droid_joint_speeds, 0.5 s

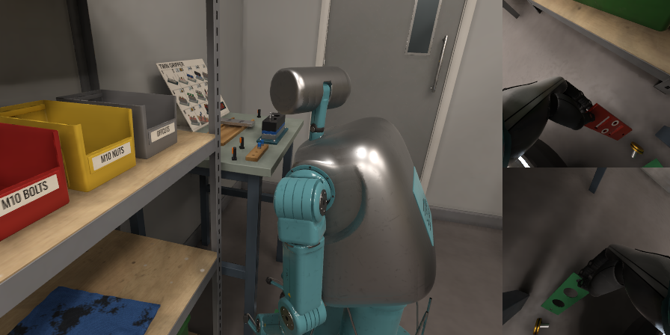R joints 20 0 -34 47 -28 -48 147, 329 -144 149, 12 38 -92, 0 -92 -38, 0, tips 15 42 123, 24 47 125, 5 49 124. L joints 18 2 -35 52 -20 -46 142, 317 126 152, 8 -46 -88, 0 -89 46, 0, tips 14 -40 123, 22 -51 125, 5 -52 125. Torso joints 6. Base. Camera 24 822 1210, 40 -83 -37, -89 -45 3

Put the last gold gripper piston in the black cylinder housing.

[0.19, -0.11, -0.12, -0.44, -0.02, 0.16, 0.21, 1.00, 0.000, 0.000, 0.000, 0.000, 0.000, 0.000, 0.000, 0.000, 0.000, 0.14, -0.13, 0.00, -0.40, -0.11, 0.19, 0.13, 1.00, 0.000, 0.000, 0.000, 0.000, 0.000, 0.000, 0.000, 0.000, 0.000, 0.000, 0.000, 0.000, 0.000]
